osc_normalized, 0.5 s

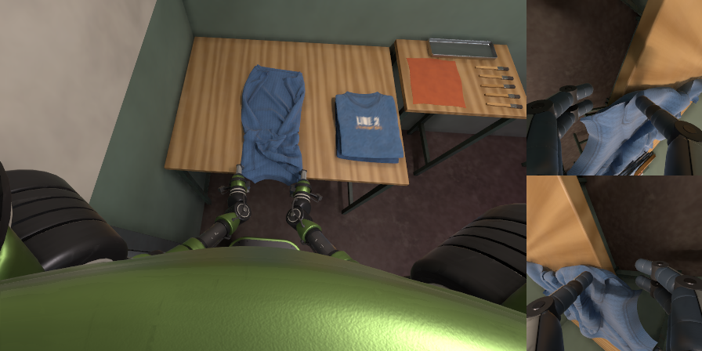R 432 -120 3, 61 4 -79, -77 24 -59, 53, tips 0 -36 145, 12 34 147, -12 34 147. L 437 114 4, 62 -4 -79, 77 24 59, 53, tips 0 36 146, 12 -34 147, -12 -34 147. Base. Camera 86 4 977, 35 3 -94, 7 -100 0

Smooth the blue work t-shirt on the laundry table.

[0.129, -0.004, 0.008, 0.000, 0.000, 0.000, 0.15, 0.000, 0.000, 0.000, 0.000, 0.000, 0.000, 0.000, 0.000, 0.000, 0.103, 0.012, 0.001, 0.000, 0.000, 0.000, 0.15, 0.000, 0.000, 0.000, 0.000, 0.000, 0.000, 0.000, 0.000, 0.000, 0.000, 0.000, 0.000]
